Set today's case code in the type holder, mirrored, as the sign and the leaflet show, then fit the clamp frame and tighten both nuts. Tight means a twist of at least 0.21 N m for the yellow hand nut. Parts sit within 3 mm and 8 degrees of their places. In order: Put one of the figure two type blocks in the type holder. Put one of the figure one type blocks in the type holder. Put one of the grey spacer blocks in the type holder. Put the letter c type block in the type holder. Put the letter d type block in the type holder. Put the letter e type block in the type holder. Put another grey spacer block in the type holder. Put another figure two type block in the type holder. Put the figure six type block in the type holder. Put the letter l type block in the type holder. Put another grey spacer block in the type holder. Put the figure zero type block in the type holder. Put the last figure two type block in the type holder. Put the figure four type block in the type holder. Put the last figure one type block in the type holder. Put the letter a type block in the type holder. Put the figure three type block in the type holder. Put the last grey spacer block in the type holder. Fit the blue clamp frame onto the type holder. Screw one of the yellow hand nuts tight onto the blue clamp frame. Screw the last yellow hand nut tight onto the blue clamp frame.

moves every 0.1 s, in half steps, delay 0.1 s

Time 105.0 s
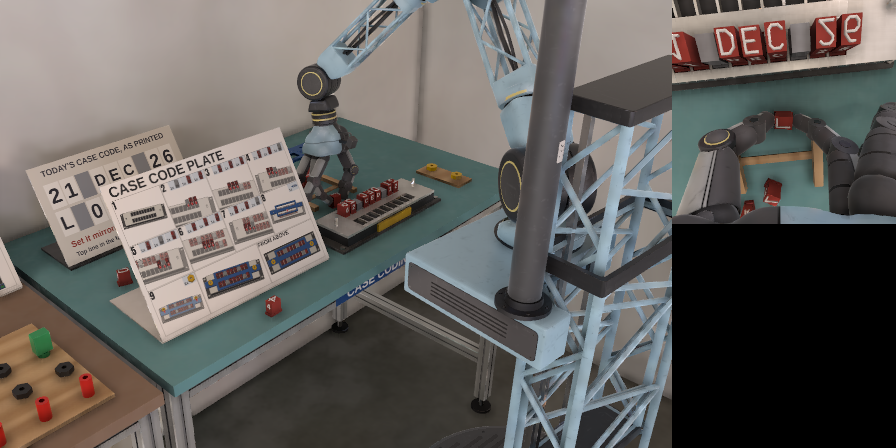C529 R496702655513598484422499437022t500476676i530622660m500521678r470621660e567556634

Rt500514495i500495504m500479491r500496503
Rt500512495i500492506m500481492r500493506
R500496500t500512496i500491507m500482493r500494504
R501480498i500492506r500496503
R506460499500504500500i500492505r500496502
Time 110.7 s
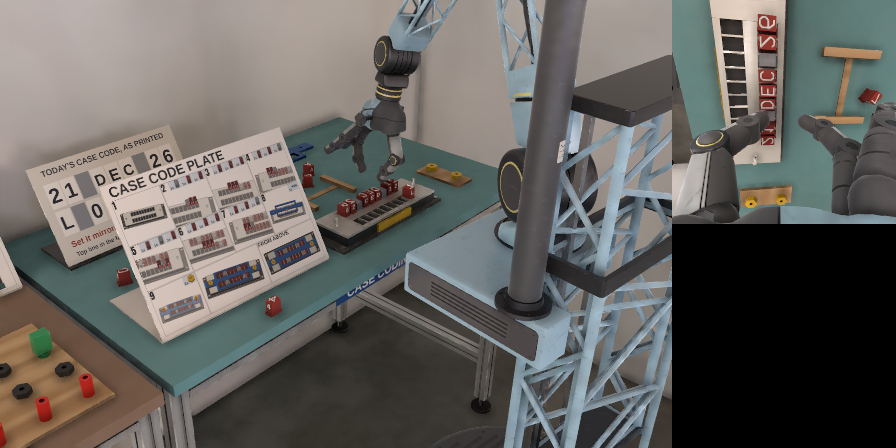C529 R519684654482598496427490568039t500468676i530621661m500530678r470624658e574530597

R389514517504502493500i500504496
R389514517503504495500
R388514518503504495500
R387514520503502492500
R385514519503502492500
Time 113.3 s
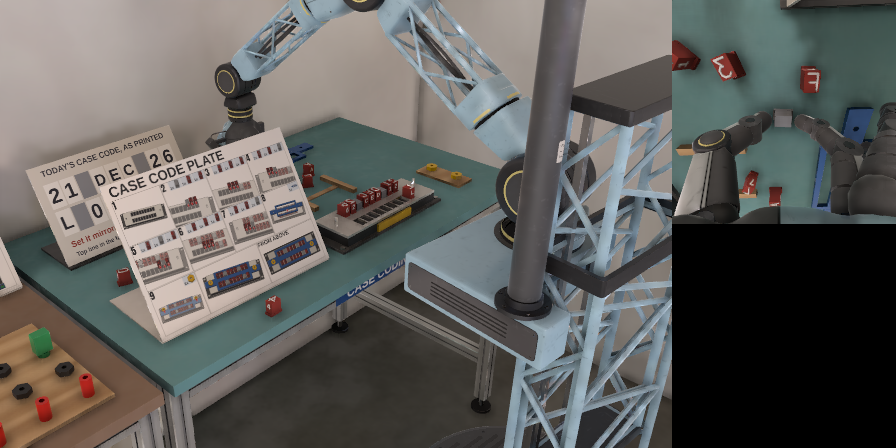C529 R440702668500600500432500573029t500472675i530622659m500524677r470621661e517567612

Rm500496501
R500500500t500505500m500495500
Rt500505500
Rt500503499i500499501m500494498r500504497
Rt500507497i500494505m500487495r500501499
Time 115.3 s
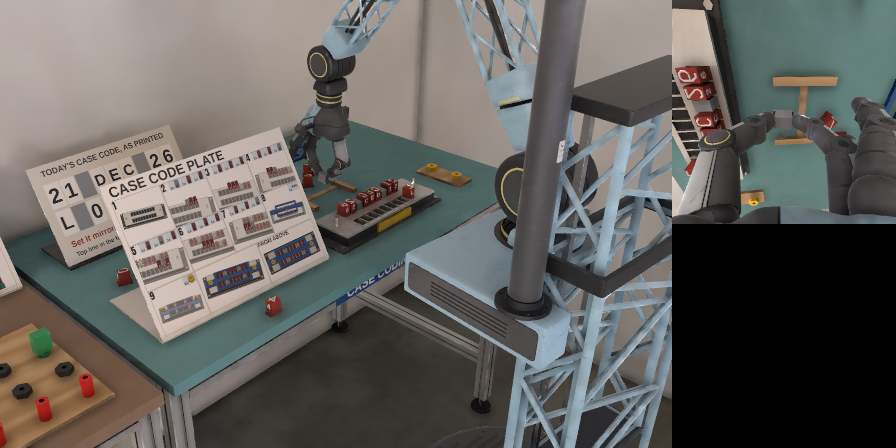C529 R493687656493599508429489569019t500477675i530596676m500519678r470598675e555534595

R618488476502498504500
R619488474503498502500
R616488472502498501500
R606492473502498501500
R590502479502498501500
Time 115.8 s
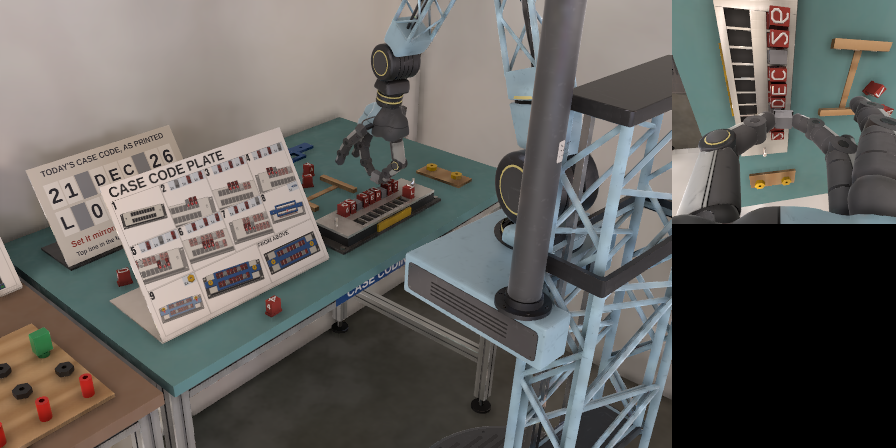C529 R522684650489599511428484568019t500477675i530594676m500519678r470596676e574524582

R555524488502498501500
R521542497
R502542501
R496528500
R498512499
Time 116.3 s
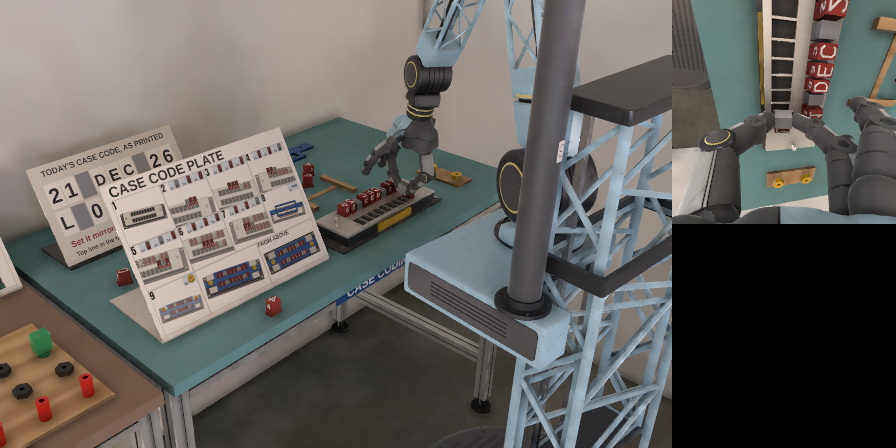C529 R538690646487598512427482566019t500477675i530594676m500519678r470596676e579524584

hold
hold
hold
hold
R500502500500502500500
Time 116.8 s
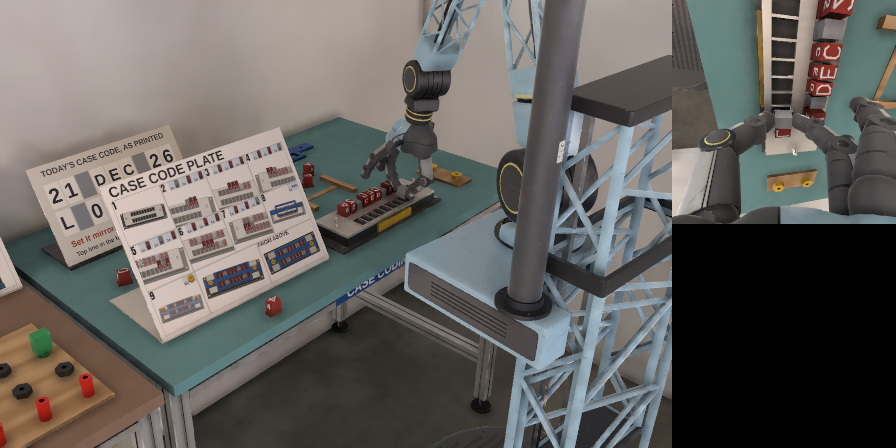C529 R538692646487598512427482566019t500477675i530594676m500519678r470596676e578525585

R501504498500504500500
R500508500
R500510500
R501510498
R503506495
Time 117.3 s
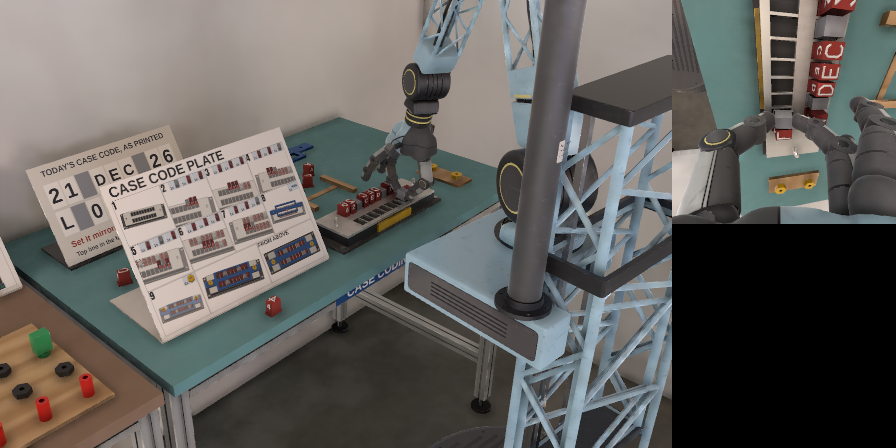C529 R538693646487598512428482568019t500477675i530594676m500519678r470596676e577525587

R503504495502500501500
hold
hold
hold
hold
Rt500505499m500492498
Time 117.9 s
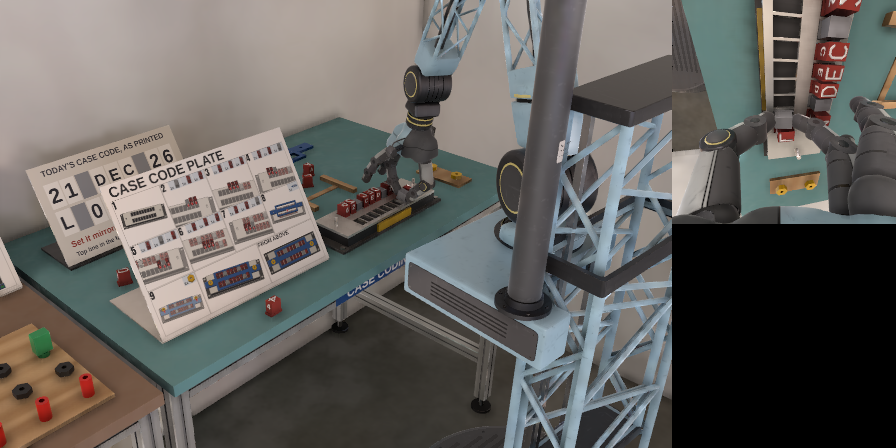C529 R538694645487598513428482567019t500477675i530594676m500519678r470596676e577525587

R503502499t500499500m500499500
Rm500501500
hold
R500502500t500498500
Rt500498500m500500499
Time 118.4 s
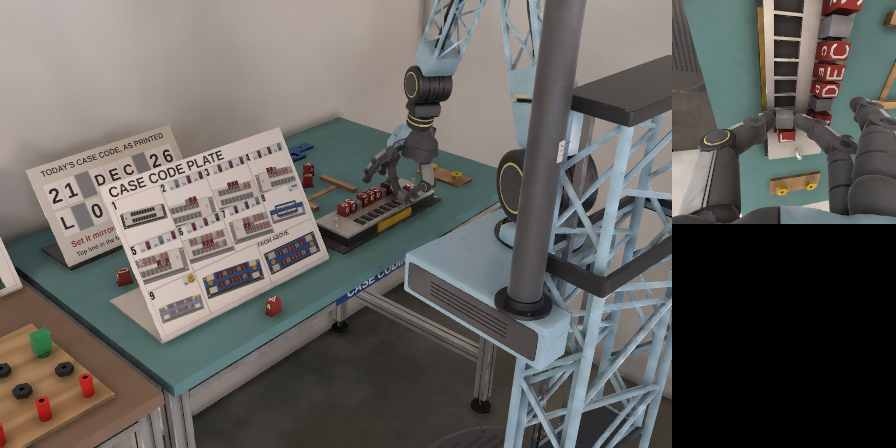C529 R538694645487598513428482567022t500476675i530594676m500522678r470596676e577525587

Rt500496500m500502499
Rt500497500m500503499
Rt500498500
Ri500511494m500502500r500511494
R500488500t500497500i500520489m500504501r500517490
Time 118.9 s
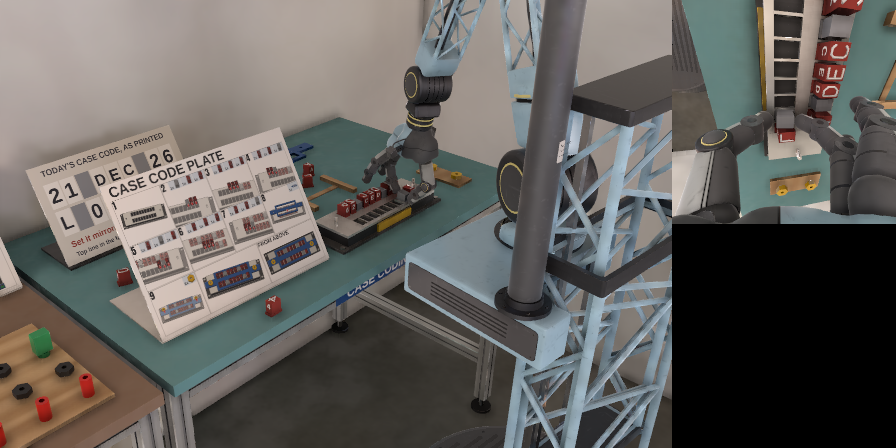C529 R538694645487598513428482567028t500473676i530594676m500525677r470596676e577526587

R497468501500498500500t500495500i500520489m500506501r500517490
R478458500497492501500t500495500i500515490r500516489
R446460503492480502500i500512491r500513490
R416472505489470502500i500509492r500510492
R395486504487462501500i500507494
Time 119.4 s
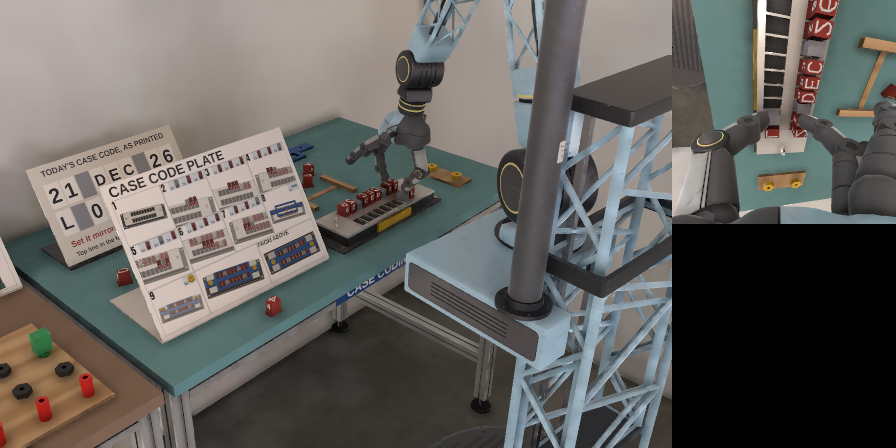C529 R530686645485599508422483560039t500468676i530619661m500530678r470620661e579524583

R386498503484458502500r500503497
R384504506484458502500
R385504504486458500500i500501499
R385504502486458500500r500504497
R382504502487458499500
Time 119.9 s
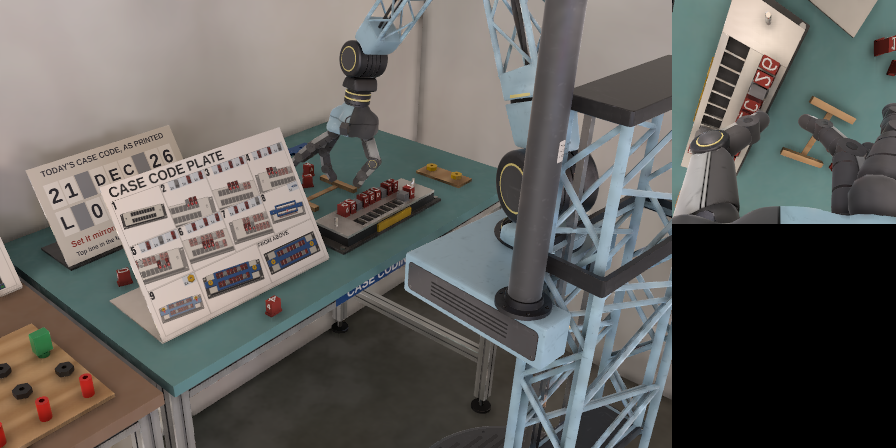C529 R503685646486599491406489531039t500468676i530624657m500530678r470621660e569531598

R381504504487458499500r500504496
R378504497486458496500r500501499
R378506493487460494500
R381508485489462495500
R386506474491464496500
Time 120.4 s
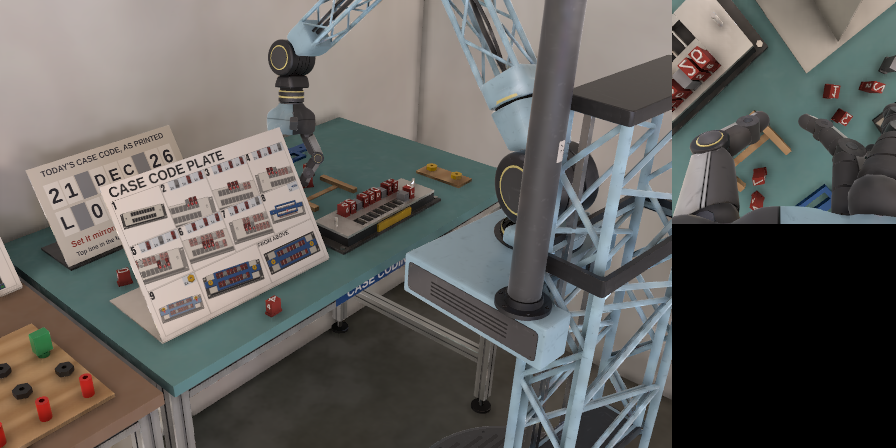C529 R467687645499596473401496489039t500468676i530624657m500530678r470625657e550548616

R391504463493468496500
R393506452493474496500
R398508441495478497500
R405508434497480498500
R414508423497484498500
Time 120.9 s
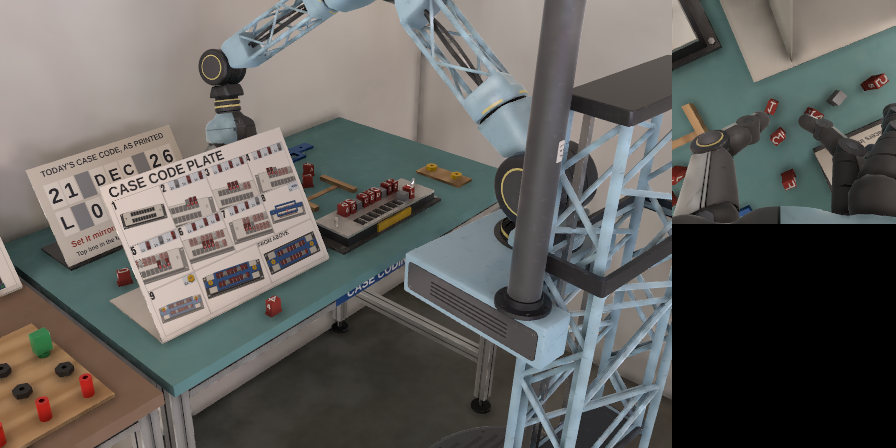C529 R441688634510594468407498465039t500468676i530624657m500530678r470625657e527565620

R420508417497490498500
R426508412498492499500
R430506405
R434506403500498500500
R437504407500498500500
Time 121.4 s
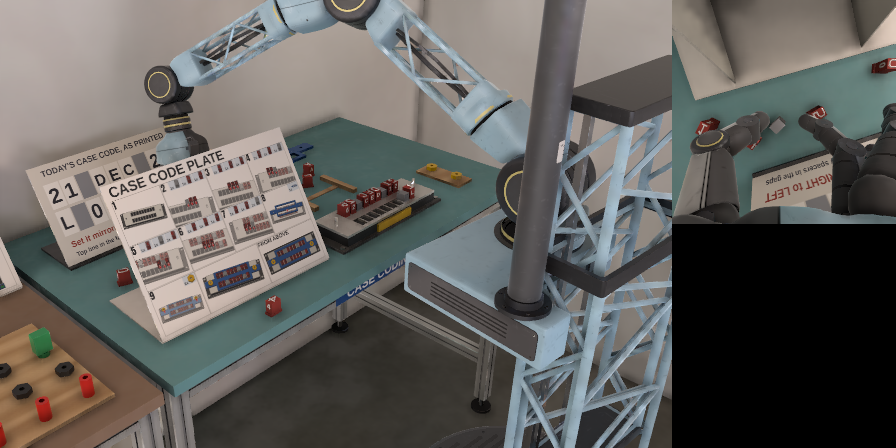C529 R417690608516593467411500455039t500468676i530624657m500530678r470625657e510575611

R435506408
R433508404499498502500
R434508403499496502500
R436506404
R444506414500498500500
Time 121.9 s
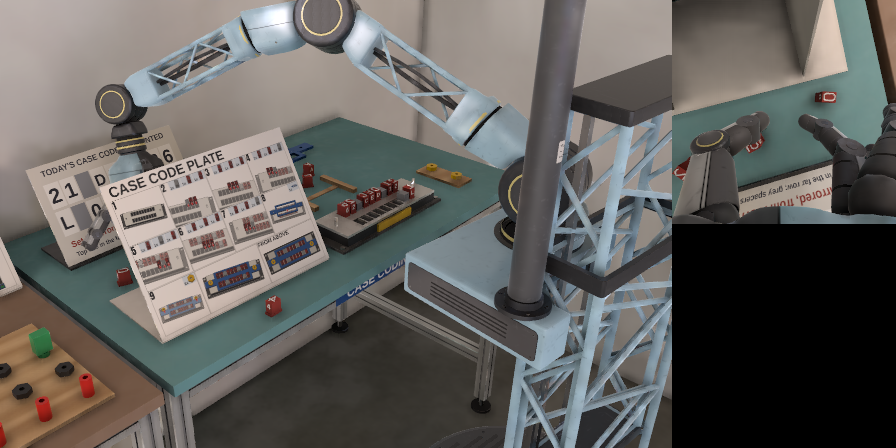C529 R401692585517593467412500453039t500468676i530624657m500530678r470625657e496583599

R455506430
R467506452
R480502473499500502500
R490502486
hold
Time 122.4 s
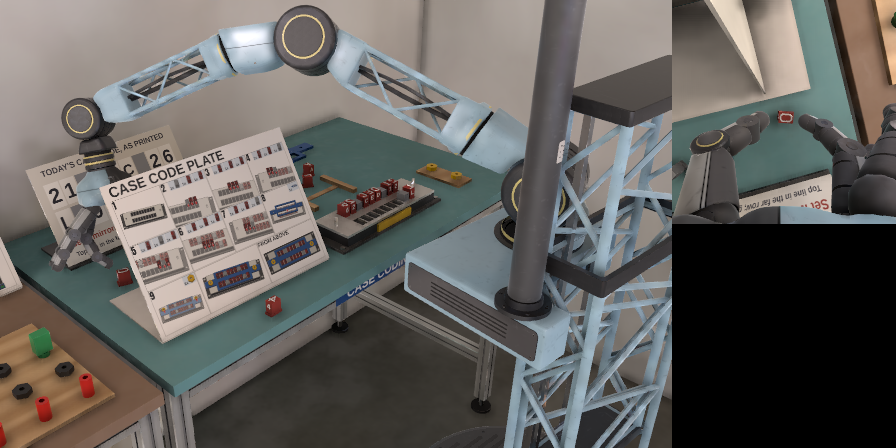C529 R390693568518593468412500452039t500468676i530624657m500530678r470625657e486591589

hold
hold
hold
hold
R501518498m500498500
R501536498t500503499i500498502m500494498r500497502
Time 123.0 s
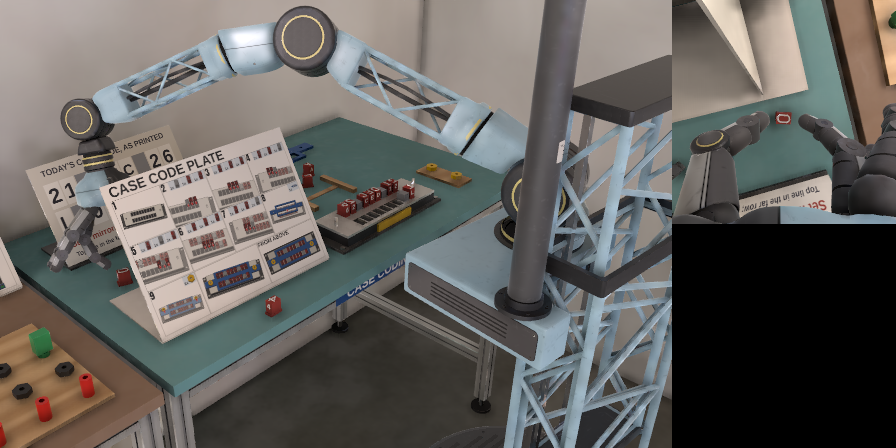C529 R389693567518593467412500452039t500468676i530624657m500530678r470625657e486591589

R501536498500502500500t500501500i500501500m500499500r500499500
R502524501t500502500i500500501m500497500
R502512501t500506499i500496504m500492498r500497502
R500506500t500502500i500499500m500498500r500502499
R500502500t500504501m500496501
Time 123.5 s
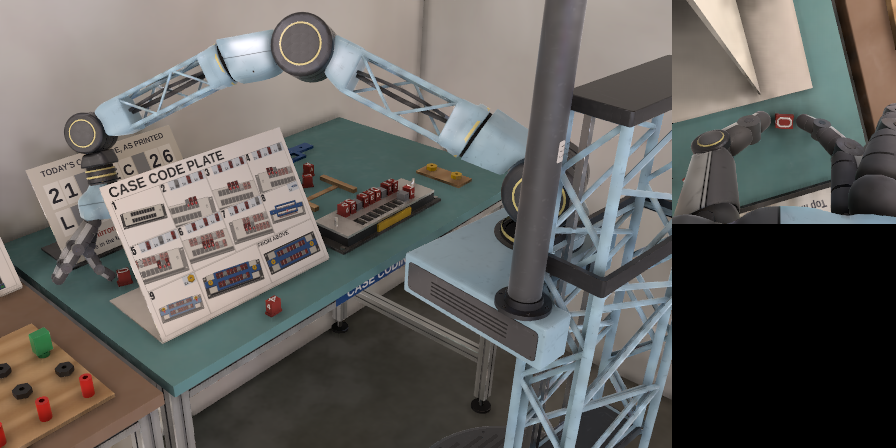C529 R389701567518593467412500453033t500470675i530624658m500526677r470623658e485594589

R500502500t500503501i500503497
Rt500504501m500497501
Rt500505500m500495500
Rt500505500
Rt500505498i500503497m500492497r500498502
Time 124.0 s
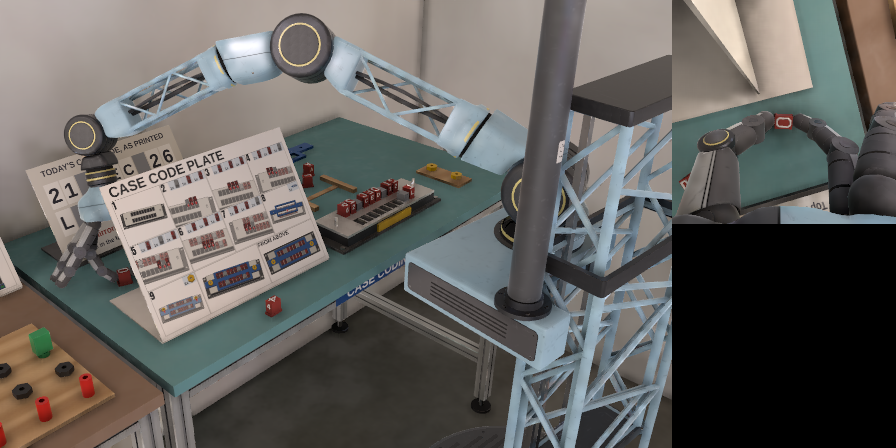C529 R389701567518593467412500453023t500475676i530621660m500521678r470625657e485595589

Rt500509497i500499501m500485494r500494505
Rt500511495i500495504m500481492r500493506
R502496501t500509496i500493506m500484494r500493506
R502480504t500510497i500492506r500492506
R505464510i500492506m500484494r500492506e512484510
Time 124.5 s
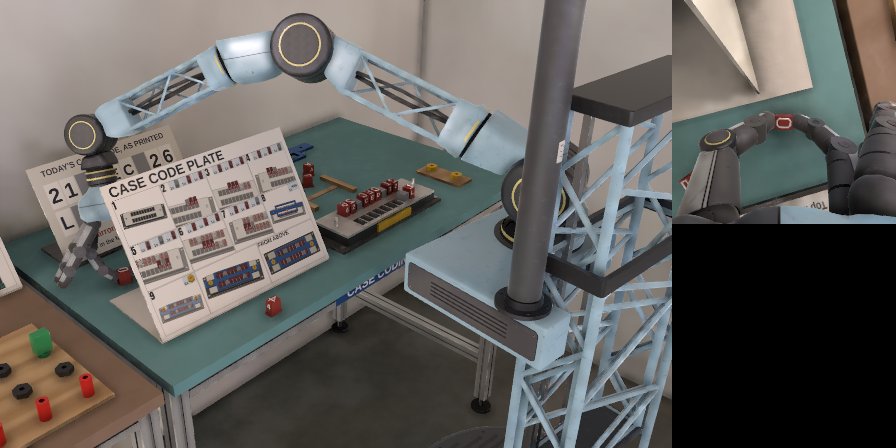C529 R389701567517593467412500453019t500477675i530618663m500519678r470619661e485594589

R523456534t500511497i500493505m500482494r500492506
R543458563m500482493r500492505
R554464585500502500500t500510497i500498501m500483494r500492505
R559476593
R559484593498502499500t500509497m500485495r500494503
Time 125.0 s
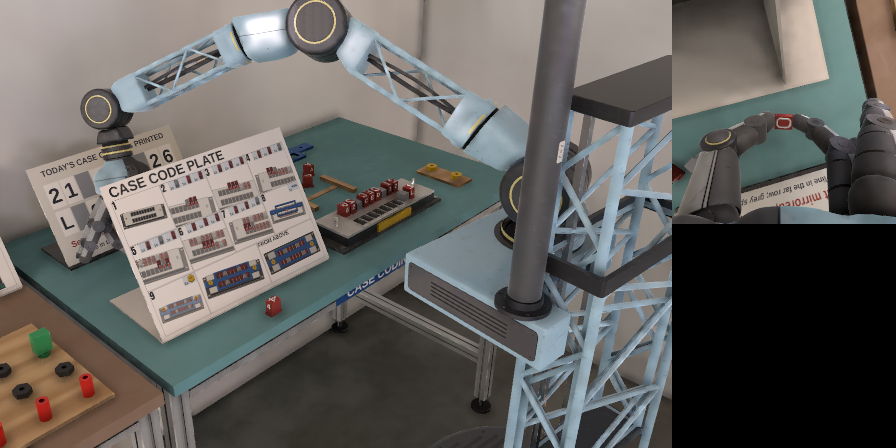C529 R397691579517593467412499453018t500477676i530608671m500519678r470607671e493585597

R560484591498504499500t500508497i500497502m500486495
R562488592i500495503m500487495r500495502
R563490593t500507497r500495502
R563490593501502498500i500498501m500488496r500495502
R567486591501504498500t500507498i500498501r500496502
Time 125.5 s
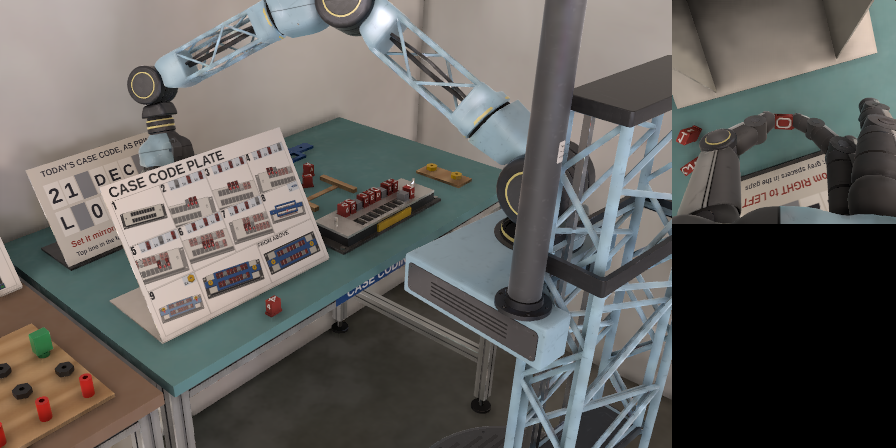C529 R414688605516593466411499455019t500477676i530604673m500519678r470599674e507576609

R574486588500506500500m500487495
R579486584500508500500t500508498i500498501m500486495r500498501
R583488578500512500500
R586488570500516500500
R593488562499520502500
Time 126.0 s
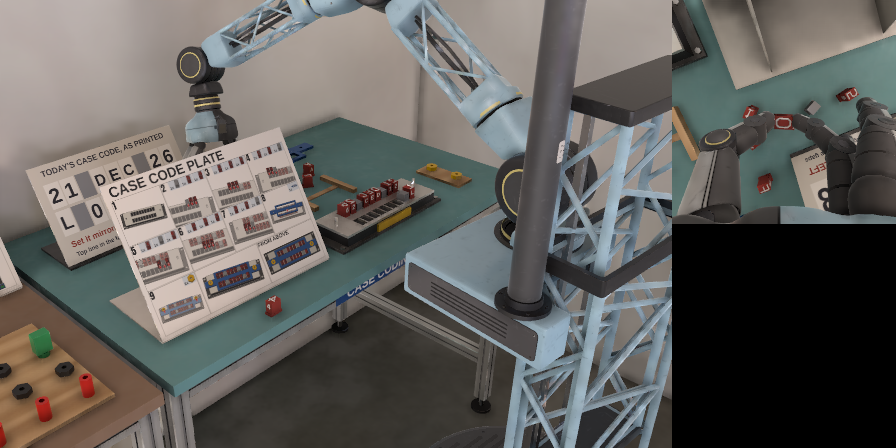C529 R434684628513593465408499462019t500477676i530602674m500519678r470595676e523567618

R600490555499524502500i500498501m500488495
R604492546499526502500
R606492535499530502500
R611494524499534502500
R615496517499536502500
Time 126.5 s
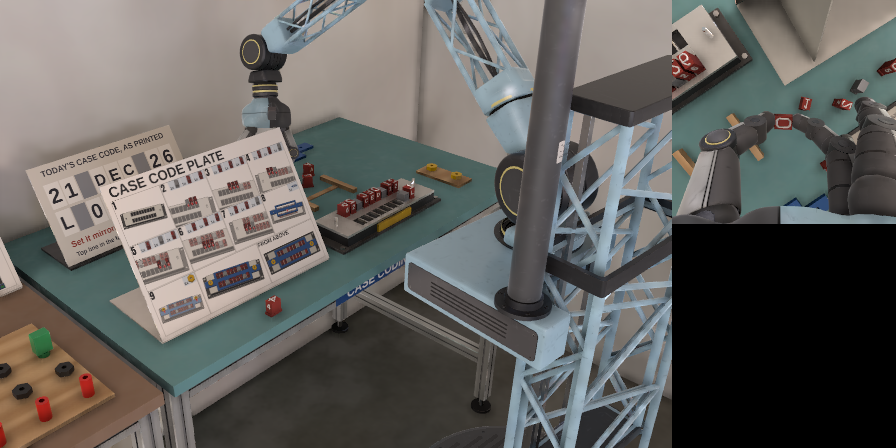C529 R461682642502593463401496484019t500477676i530600675m500519678r470595676e545554621

R614496507498538503500
R613496502500540504500
R614498497501540503500
R613498494501540503500
R615498496501540503500
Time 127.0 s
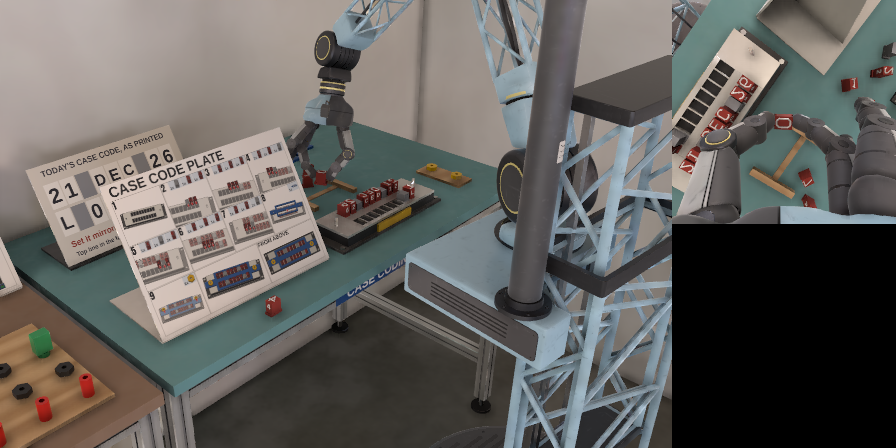C529 R489681644487593465402493518019t500477676i530600675m500519678r470595676e568539612

R618498495501540503500
R616500497501540503500
R613502499501538503500
R599508497502534501500
R580518497500528500500
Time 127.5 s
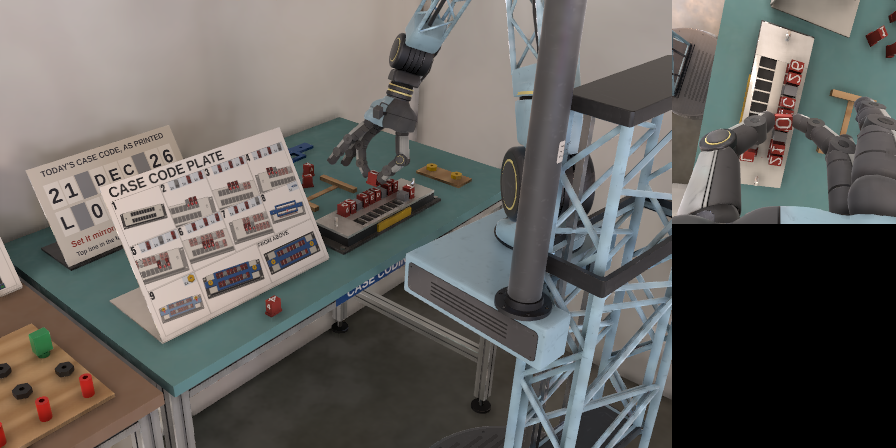C529 R520681643471592474416489553019t500477676i530600675m500519678r470595676e585529598

R547536497500516500500
R517548499
R503540499
R500522500
R501510498
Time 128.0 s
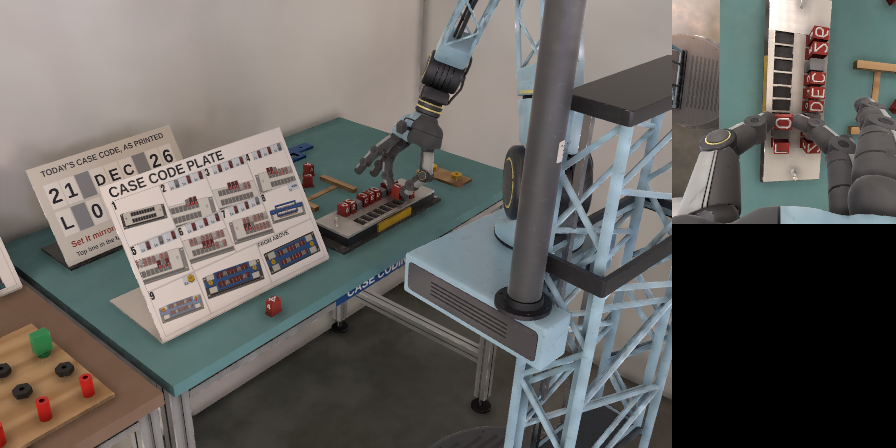C529 R535690643466592480427488567019t500477676i530600675m500519678r470595676e590530601

hold
hold
hold
hold
R498500499501502498500
R498502499
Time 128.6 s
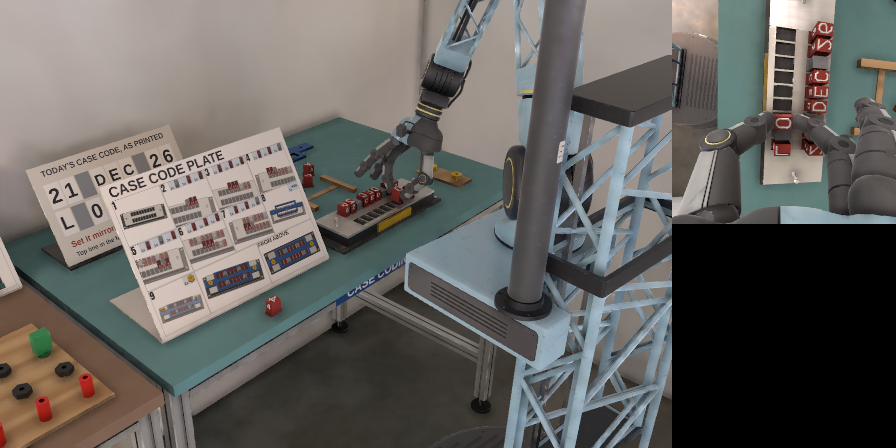C529 R535691643466592480426488567019t500477676i530600675m500519678r470595676e590531602

R498506499501502498500
R501508498
R502506497
R503504495
R502504497
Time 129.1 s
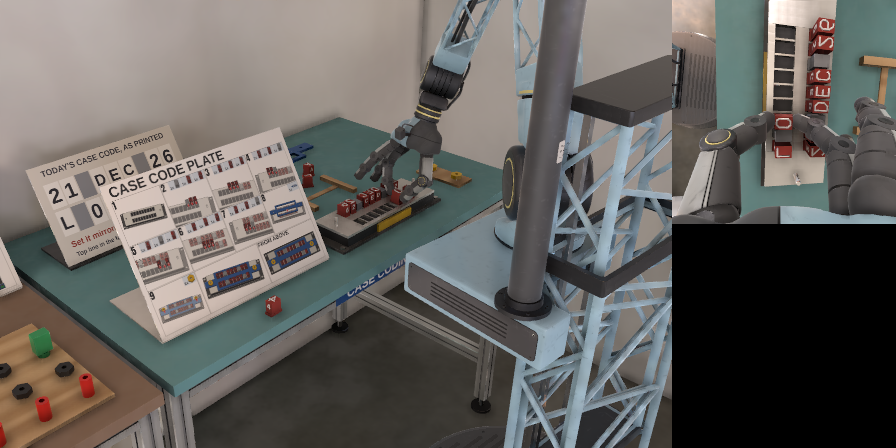C529 R535693642467593481427488568019t500477676i530600675m500519678r470595676e589531602

R501504498
hold
hold
hold
Rt500504499m500493498
Rt500499500m500499500
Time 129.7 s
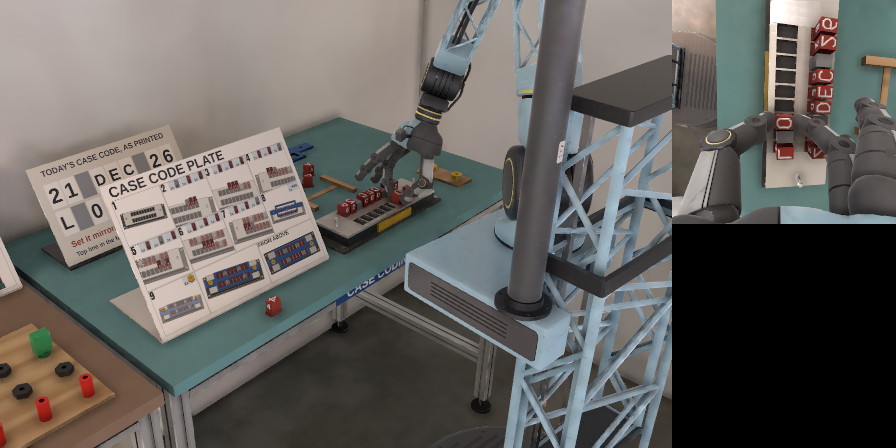C529 R535693642467593481427488568019t500478676i530600675m500520678r470595676e590531603

Rm500501500
R500502500t500499500
Rt500499500
Rt500498500m500501500
Rt500496500m500504500
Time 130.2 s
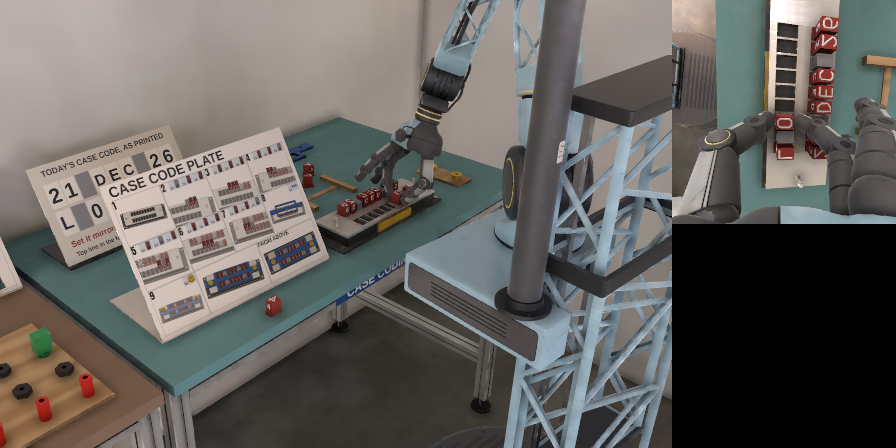C529 R535694642467593481427488568023t500476676i530600675m500522678r470595676e590531603

hold
hold
Ri500511493r500514493
R500488500t500497500i500515491m500502500r500517491
R496468500500502500500i500516490r500521487
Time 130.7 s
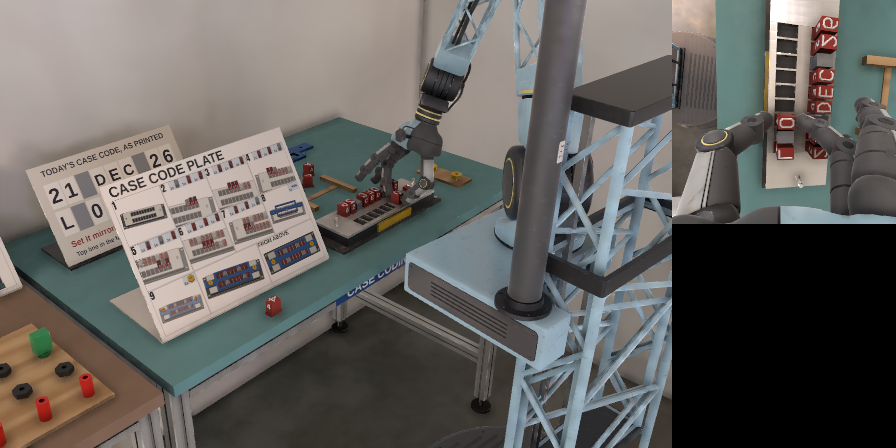C529 R535694642467593481427488568030t500473676i530601674m500526678r470597676e589531603

R479452503501508498500i500514490r500515489
R455446511506520494500r500514490
R437454521508528491500i500506495r500509493
R431468522508530491500i500505495r500506495
R430482524508532491500
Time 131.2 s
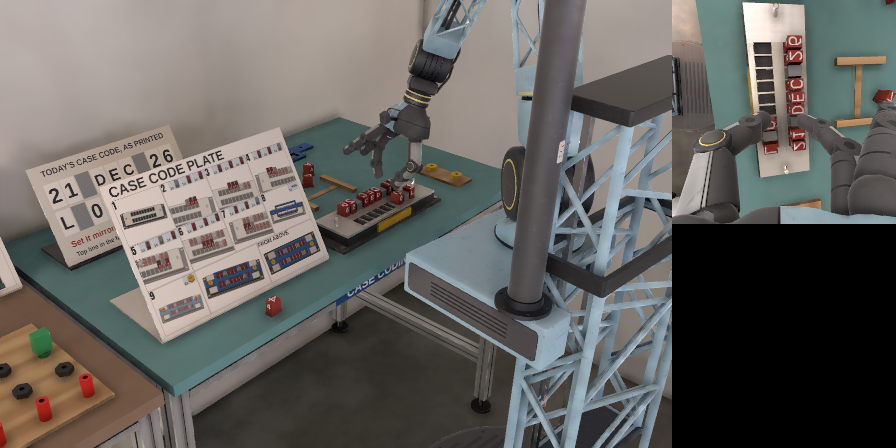C529 R526682644469594489437488576034t500470676i530621661m500528678r470622659e585526591

R432486520508530491500i500503497
R434484517505528492500i500503497
R439486518505526492500i500503497
R439486518505524492500i500503497
R436488514505524492500i500503497
